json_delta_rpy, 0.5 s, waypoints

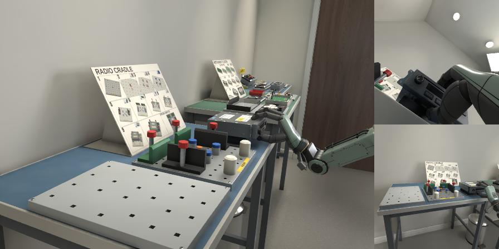R 438 -423 886, 83 -55 -7, 6 -4 100, 44, tips 20 22 149, 26 85 149, 5 86 150, -16 85 146. Base. Camera 892 618 1157, -18 -95 -24, -98 17 5

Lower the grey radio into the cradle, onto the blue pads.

{"arm": {"position": {"x": 0.0, "y": 0.0, "z": 8.0}, "rotation": {"roll": -2.1, "pitch": -3.0, "yaw": -0.4}, "grip": 0.26, "thumb": {"thumb_x": 3.2, "thumb_y": 36.0, "thumb_z": -10.1}, "index": {"index_x": -0.1, "index_y": -17.0, "index_z": -4.6}, "middle": {"middle_x": 0.4, "middle_y": -9.9, "middle_z": -3.0}, "ring": {"ring_x": 0.4, "ring_y": -3.9, "ring_z": -0.8}}, "base": {"forward": -0.2, "left": 0.0, "turn_left": 0.0}}
